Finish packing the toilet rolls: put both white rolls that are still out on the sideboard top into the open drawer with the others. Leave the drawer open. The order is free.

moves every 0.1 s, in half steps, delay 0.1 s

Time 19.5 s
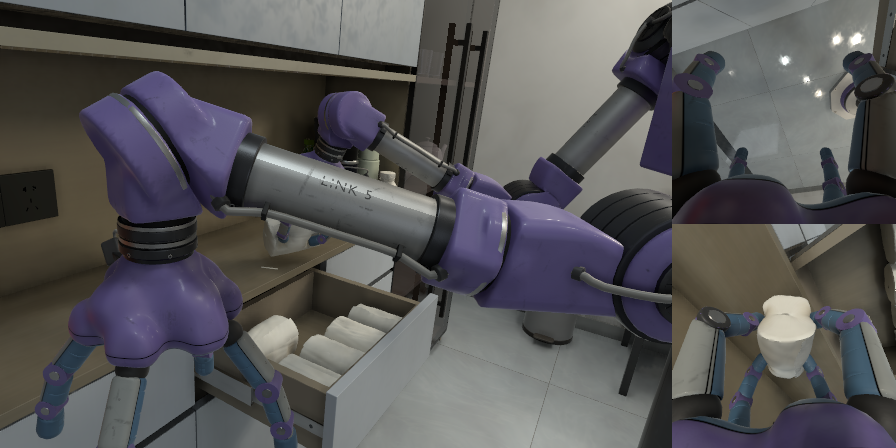C517 R488578490465591522472512405080t500451679i549502679m501550680r451499679 L468581343500600500504500600196t500610679i610500679m500390679r390500679

R556518440507462493500t500504499i494498499m499494499r505501499
R553532442507462493500m499493498
R543550450507462493500t500505499
R530572466507462493500t500504499m499494498
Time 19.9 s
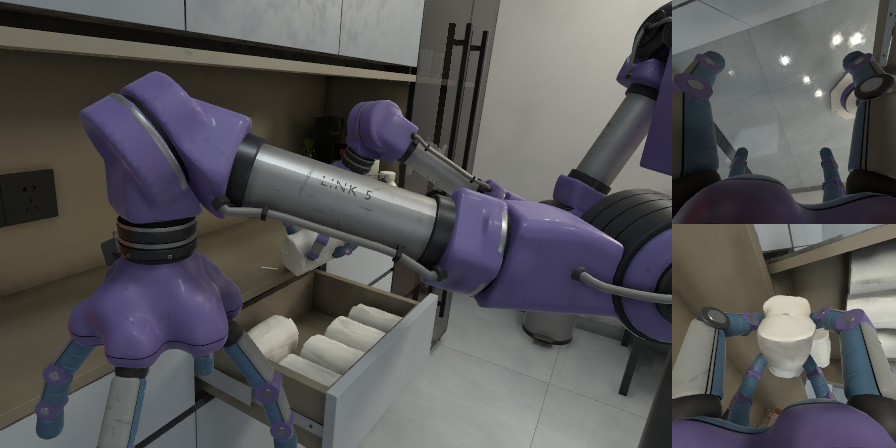C517 R500583477464592517500518402079t500451679i549502679m501550679r452499679 L468581343500600500504500600196t500610679i610500679m500390679r390500679

R514586482505468493500i495498499m499495499r503501499
R497588496503480495500t500503499i496498499m499496499
R487582506r502501499
R483578510500498500500r502501500
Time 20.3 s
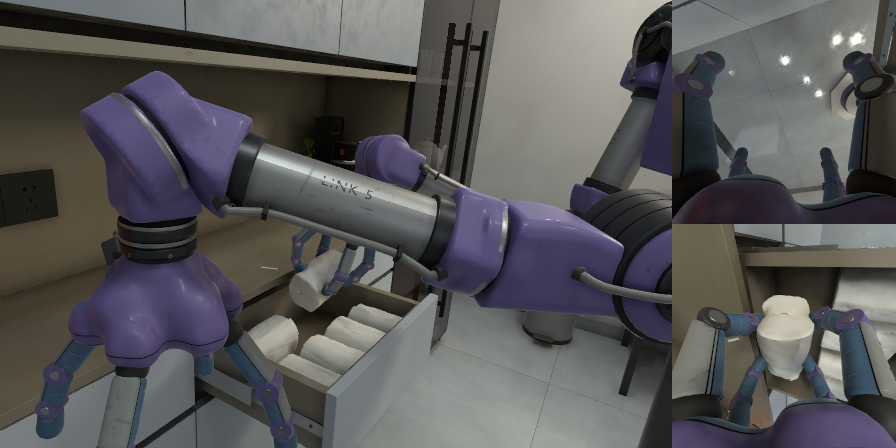C517 R502600474465593514520522404079t500451679i549502680m501550679r452499679 L468581343500600500504500600196t500610679i610500679m500390679r390500679

R486568512t500503499m499496499
R487552510r503501499
R491540505r504501499
R494532503t500504499i495498499m499495499r505501499
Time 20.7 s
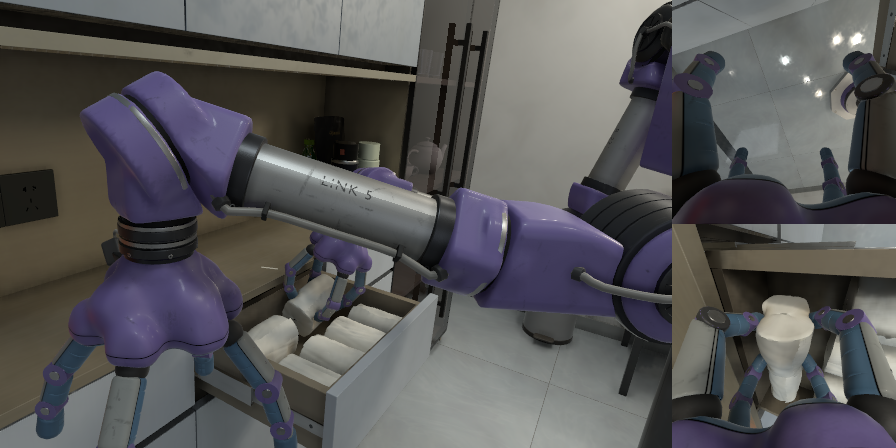C517 R499614476465593513520521404079t500451679i549502680m501550679r451499679 L468581343500600500504500600196t500610679i610500679m500390679r390500679

R496524503t500505499i494498499m499494499r505501499
R498512502
Rt500504499
Ri496498498m499495498r503501499
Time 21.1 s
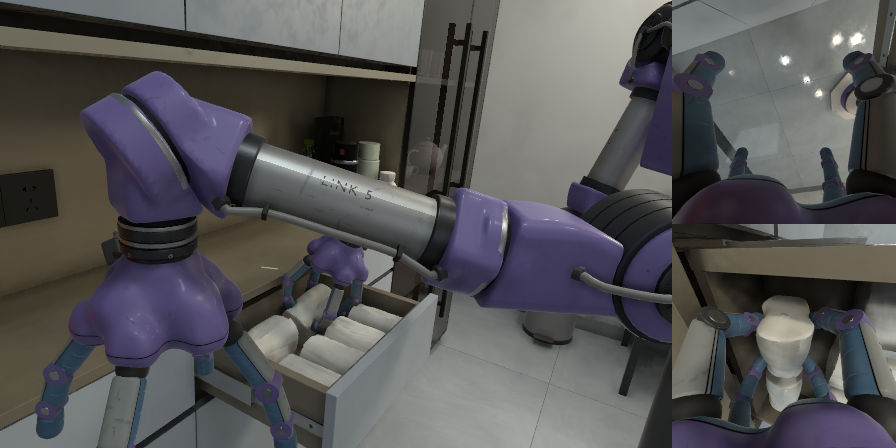C517 R498618477465593513520521404078t500452679i549502680m501549679r452499679 L468581343500600500504500600196t500610679i610500679m500390679r390500679

Rt500503499i496498499m499496499
Rr502501499
R500500500t500502499i497498499m499497499
Rt500496500i503498500m499503500r496501500
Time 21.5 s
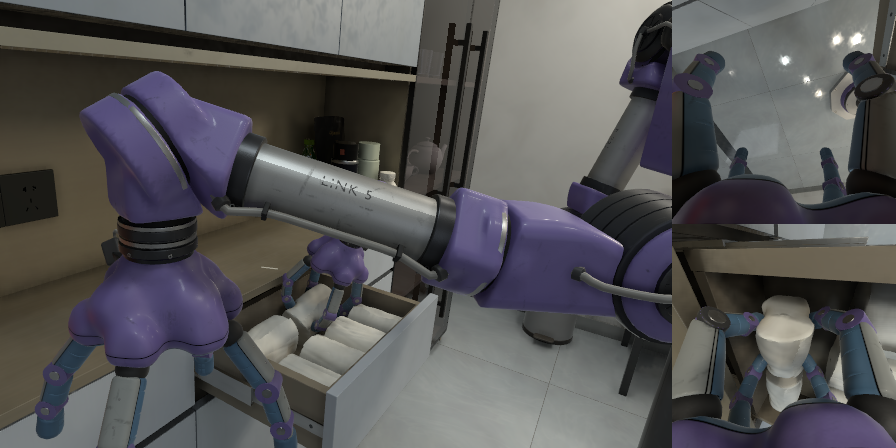C517 R498618477465593513520521404079t500451679i549502680m501550679r452499679 L468581343500600500504500600196t500610679i610500679m500390679r390500679

Rt500482501i517498501m499517501r482501501
R500498500t500474500i527498500m499526500r472501500
R502496500t500476499i525499499m499525499r474501500
R502496500i520500498m499520498r485500499
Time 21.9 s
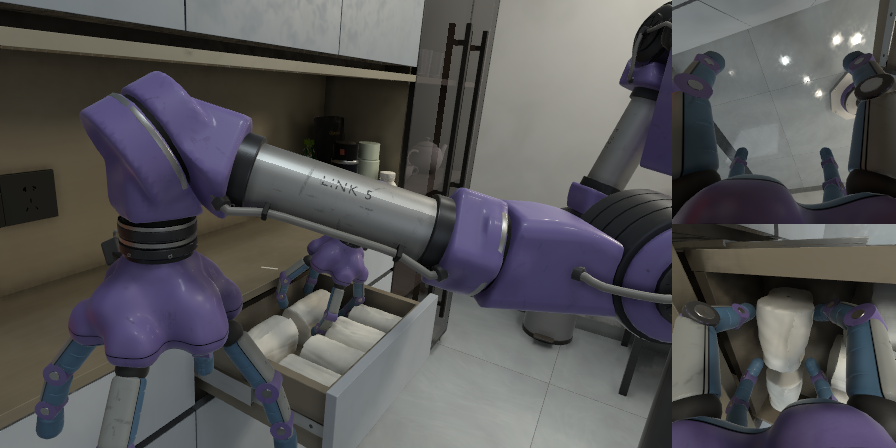C517 R498618477465593513520521404127t500426679i573500680m500572680r429501680 L468581343500600500504500600196t500610679i610500679m500390679r390500679

R500494500t500495499i513500497m500514497r490499499
R498490500i509500498r492498499
R498486500t500498500r492498499
R500480500m501502500r491497499
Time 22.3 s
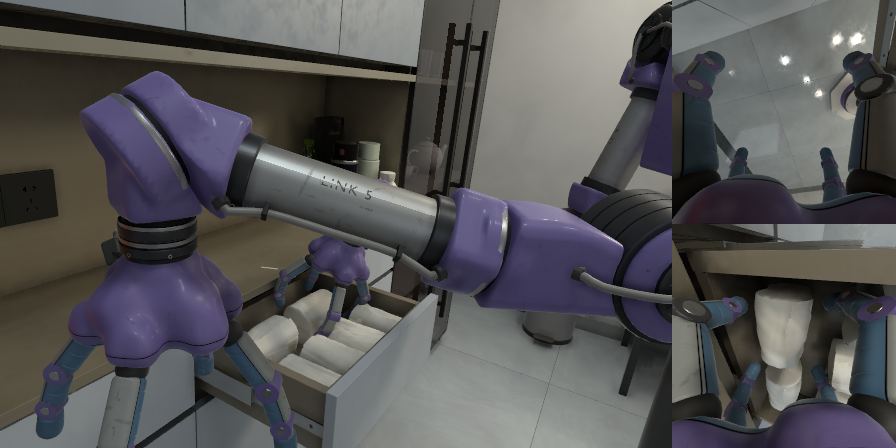C517 R499617477465593514520522404143t500422679i584499678m499584677r425503679 L468581343500600500504500600196t500610679i610500679m500390679r390500679

R500476498i501501500r491496499
R502472498t500498500i499501500m502499501r491495499
R502468498i498501500m502498500r490494498
R506456497t500499500i497501501m501497501r500496500
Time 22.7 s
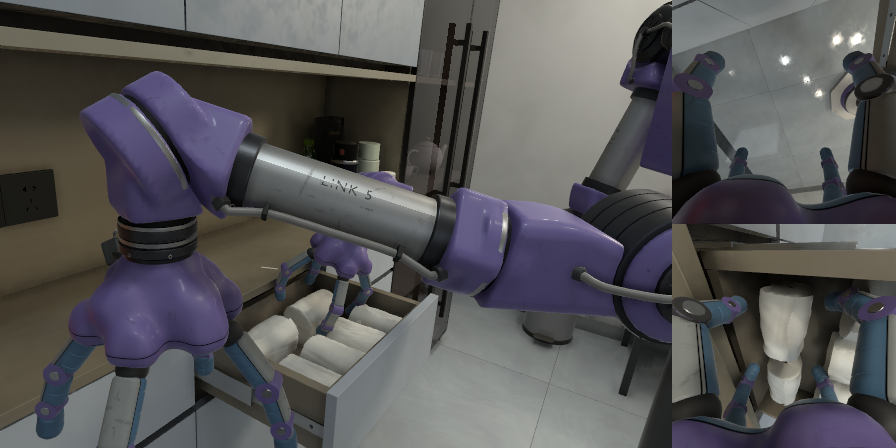C517 R500612476464592514521522405144t500421679i583499678m500584678r421502679 L468581343500600500504500600196t500610679i610500679m500390679r390500679

R509442495t500501500i497501501m500497501r504498500
R514420496
R518400501
R527396502m500499500
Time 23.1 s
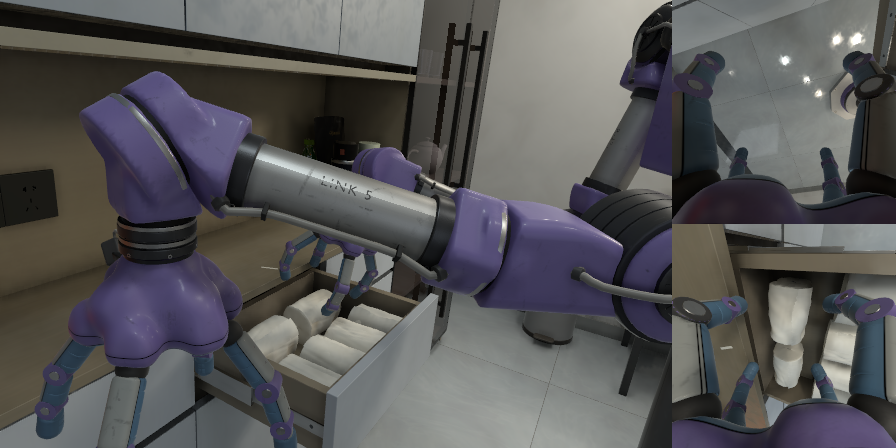C517 R503597475464592513520521404140t500422679i581500679m500581679r424500679 L468581343500600500504500600196t500610679i610500679m500390679r390500679

R527396504i498500500m500498500r497500500
R527400504t500499500r499500500
R525408505r497500500
R519428505
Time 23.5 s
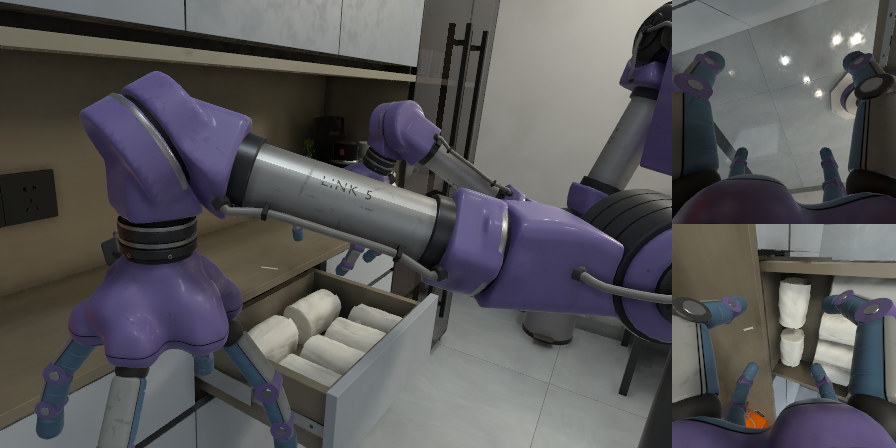C517 R509576476464592513520522404139t500421679i579500679m500579679r423500679 L468581343500600500504500600196t500610679i610500679m500390679r390500679

R513450504
R506476501
hold
hold
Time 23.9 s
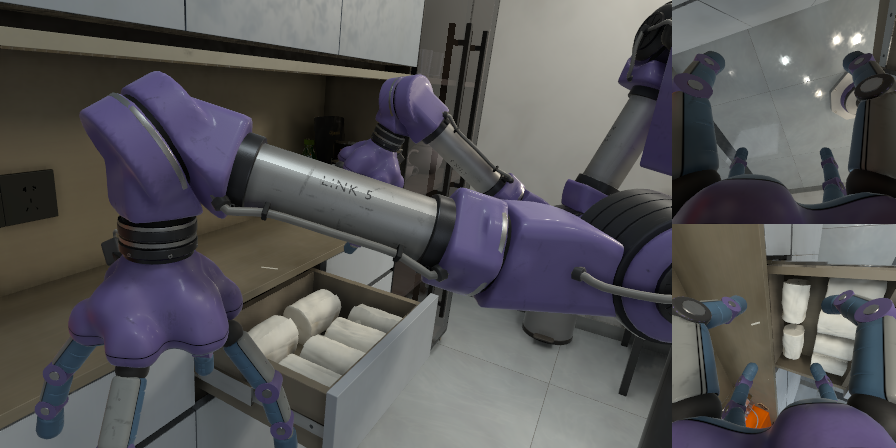C517 R510570476464592513520521404139t500421679i579500679m500579679r422500679 L468581343500600500504500600196t500610679i610500679m500390679r390500679

hold
hold
hold
hold
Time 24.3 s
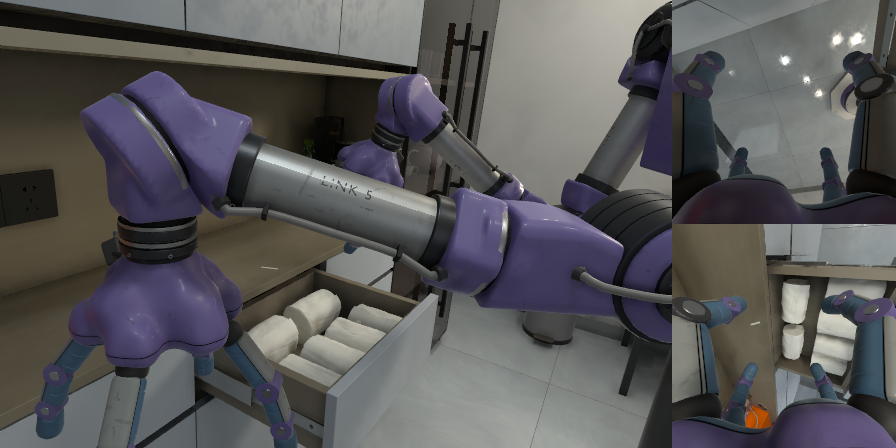C517 R510570476465593513520521404139t500421679i579500679m500579679r422500679 L468581343500600500504500600196t500610679i610500679m500390679r390500679

hold
hold
hold
hold
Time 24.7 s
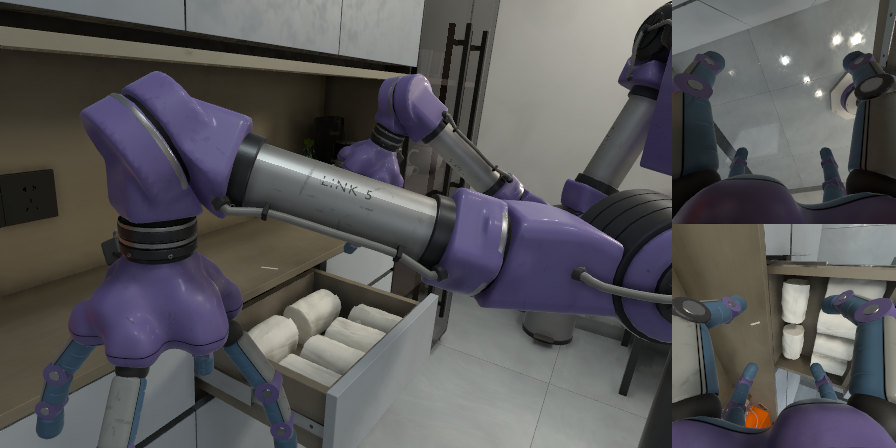C517 R510570476465593513520521404139t500421679i579500679m500579679r422500679 L468581343500600500504500600196t500610679i610500679m500390679r390500679

done
